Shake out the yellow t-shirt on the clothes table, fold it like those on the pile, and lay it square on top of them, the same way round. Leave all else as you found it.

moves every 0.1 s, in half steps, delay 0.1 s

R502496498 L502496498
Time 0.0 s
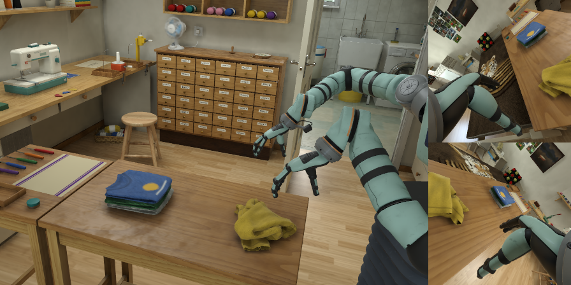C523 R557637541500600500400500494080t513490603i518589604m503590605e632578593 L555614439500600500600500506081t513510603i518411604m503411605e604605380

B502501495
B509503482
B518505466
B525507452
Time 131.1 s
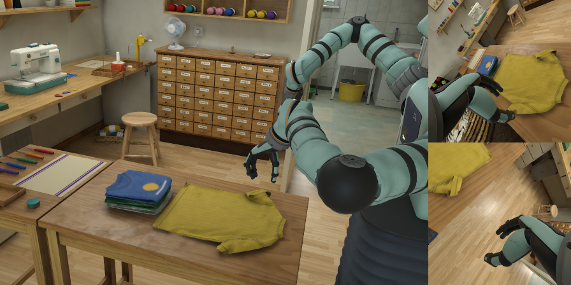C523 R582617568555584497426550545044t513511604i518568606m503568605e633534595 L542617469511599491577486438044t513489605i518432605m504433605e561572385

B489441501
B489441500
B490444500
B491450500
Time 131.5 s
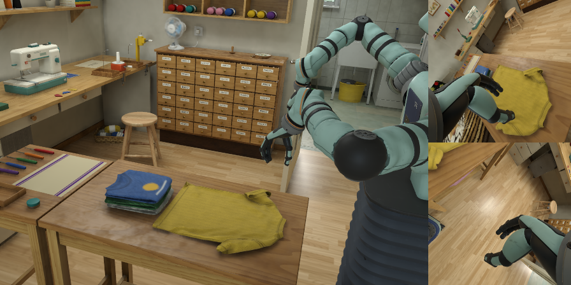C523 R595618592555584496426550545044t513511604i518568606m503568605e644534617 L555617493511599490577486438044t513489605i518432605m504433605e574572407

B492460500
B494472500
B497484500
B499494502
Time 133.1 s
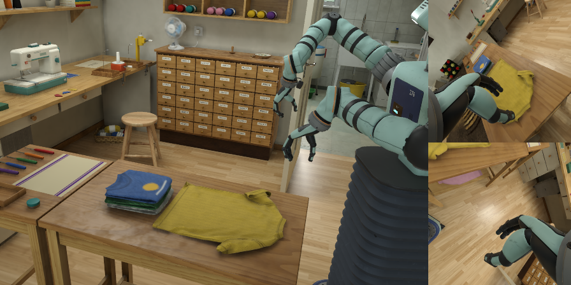C523 R578618600553584515416550518044t513511604i518568606m503568605e616534641 L573617494513599495593486467044t513489605i518432605m504433605e619572420

B503458572
B503456575
L500498502 B503455577
B503454579
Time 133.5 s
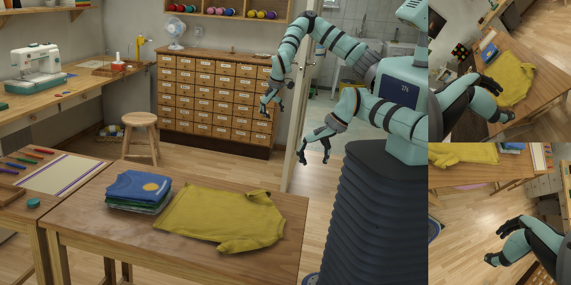C523 R563618594548584526414550499044t513511604i518568606m503568605e591534643 L582617490514599498598486489044t513489605i518432605m504433605e644572428

B504453582
B504452583
B504452583
B504452583
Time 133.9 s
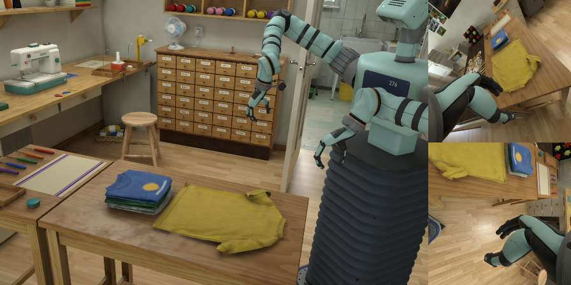C523 R549618584540584538417550477044t513511604i518568606m503568605e563534638 L594617487514599502598486514044t513489605i518432605m504433605e669572443

B503452583
B503453581
B504454580
B503455578
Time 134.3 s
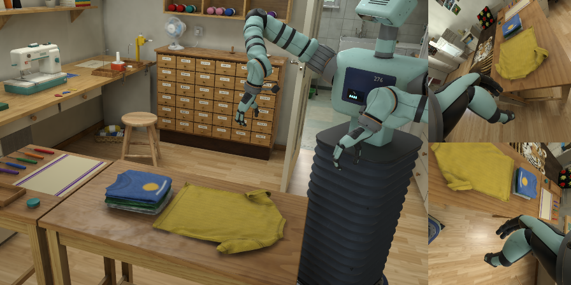C523 R538618570529584546425550457044t513511604i518568606m503568605e538534626 L605617488513599505591486538044t513489605i518432605m504433605e689572464

B503456576
B503458572
B503460569
B502462565
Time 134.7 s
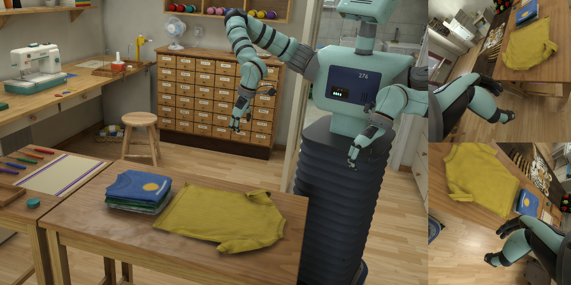C523 R531618556518584552437550441044t513511604i518568606m503568605e519534611 L615617491512599508580486558044t513489605i518432605m504433605e702572487

B502465560
B502468556
B501471551
B501474545
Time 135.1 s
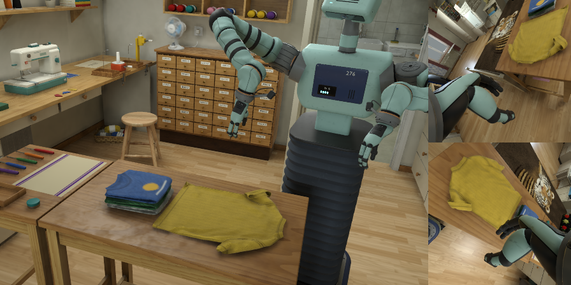C523 R528618544509584554448550431044t513511604i518568606m503568605e507534596 L622617495510599510569486571044t513489605i518432605m504433605e709572506

B501477539
B501481533
B500485527
B500488520
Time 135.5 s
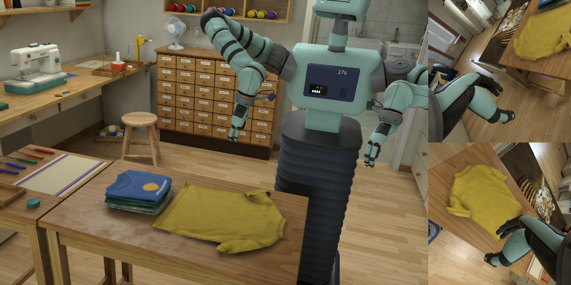C523 R527618536503584555456550426044t513511604i518568606m503568605e501534586 L626617498509599511561486578044t513489605i518432605m504433605e711572518

B500492514
B500496507
B501496502
B502490500
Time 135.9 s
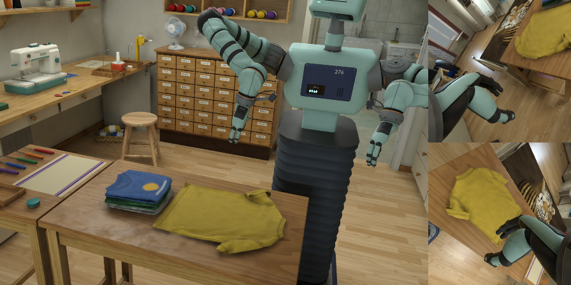C523 R527617535502584555458550425044t513511604i518568606m503568605e499534584 L627617499509599511559486580044t513489605i518432605m504433605e711572521

B504480500
B506469500
B507460499
B509451499
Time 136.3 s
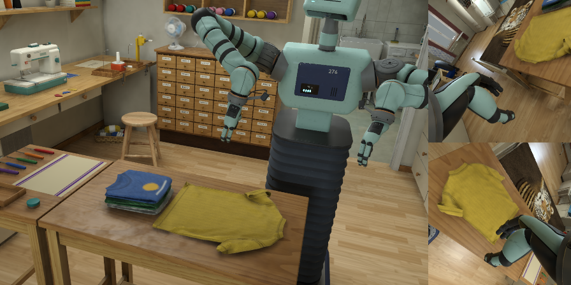C523 R515617535501584555457550425044t513511604i518568606m503568605e486534585 L614617499509599511559486579044t513489605i518432605m504433605e698572522

B511444500
B512440501
B512437500
B512436500
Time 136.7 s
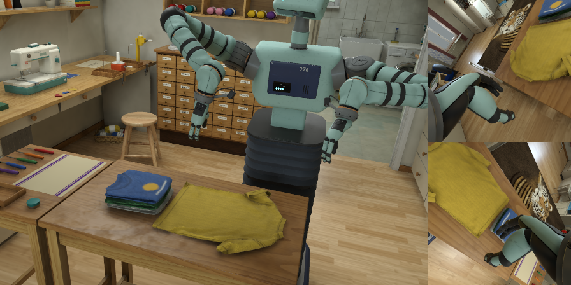C523 R487618537502584555458550425044t513511604i518568606m503568605e459534587 L587617501509599511559486579044t513489605i518432605m504433605e672572524

B512437500
B511440500
B510444500
B510450500
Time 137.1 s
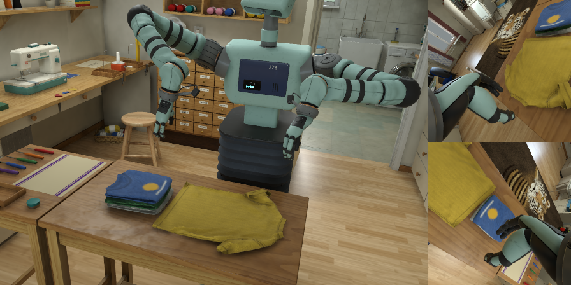C523 R460618540502584555458550425044t513511604i518568606m503568605e432534589 L560617504509599511559486579044t513489605i518432605m504433605e645572526

B508459500
B506468500
B504478500
B502489500
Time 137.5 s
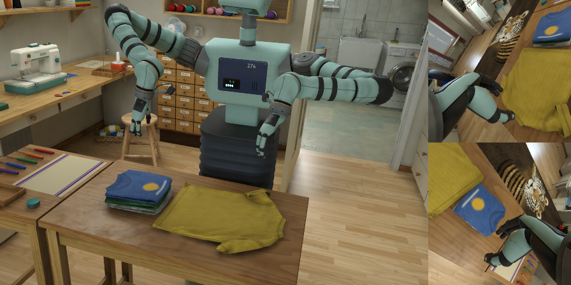C523 R445618541502584555458550425044t513511604i518568606m503568605e418534590 L544617505509599511559486579044t513489605i518432605m504433605e630572527

hold
hold
hold
hold
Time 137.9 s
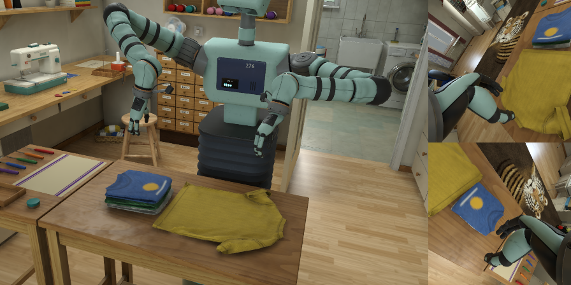C523 R445617541501584555458550425044t513511604i518568606m503568605e417534590 L545617505509599511559486580044t513489605i518432605m504433605e629572527

hold
hold
hold
hold
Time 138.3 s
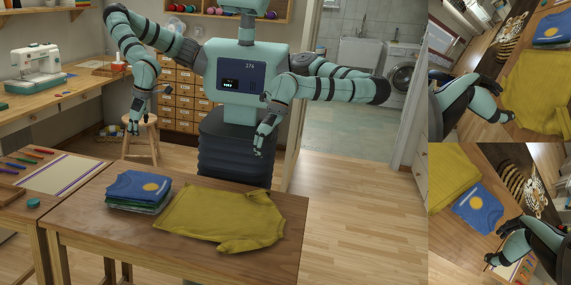C523 R444618541502584555458550425044t513511604i518568606m503568605e417534590 L544617505509599511559486579044t513489605i518432605m504433605e629572527

R504496500t500501501 Lt500498500i500501500
R506498494498500500500 L500502496500498500500
R509498486496500500500t500506500i500497500m500498500 L495506488498496500500t500493499i500503500m500502500
R511500475494500500500t500502500i500498500 L491510478498494502500t500498500
